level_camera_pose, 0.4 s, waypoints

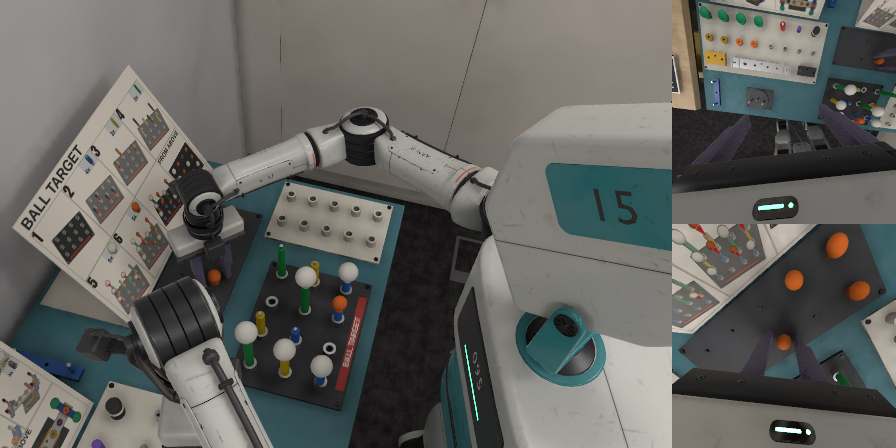R -179 1071 669, 0 100 0, 86 0 52, 42. L -105 733 251, 0 100 0, -4 0 100, 128. Camera 1949, 5 80 60, 100 -6 0
R455768417500600500586500552042 L474683313500600500496500600128

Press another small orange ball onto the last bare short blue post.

R455768417499600500586500552002
